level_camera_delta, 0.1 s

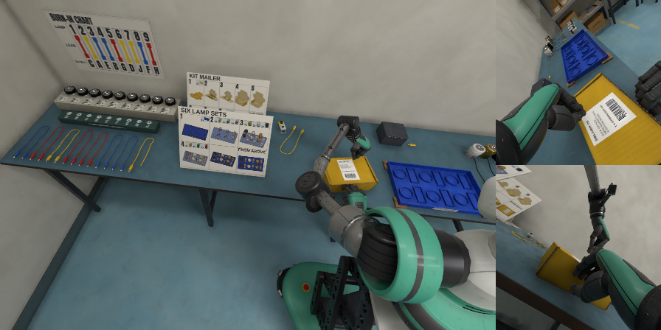R 484 902 496, 1 64 77, 1 -77 64, 15, tips 15 32 124, 21 61 125, 4 62 125, -12 62 122, -28 64 109. L 526 810 634, 0 100 0, -100 0 2, 0, tips 13 -49 121, 21 -49 125, 4 -51 125, -12 -51 122, -28 -53 109. Base. Camera 1746, 4 82 58, 100 -5 0

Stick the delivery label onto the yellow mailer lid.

R500500507500501500501t500500500i500501500m500501500r500500500l501500500 L501500505500500500500t506479488i498515492m500509495r500500500l500500500
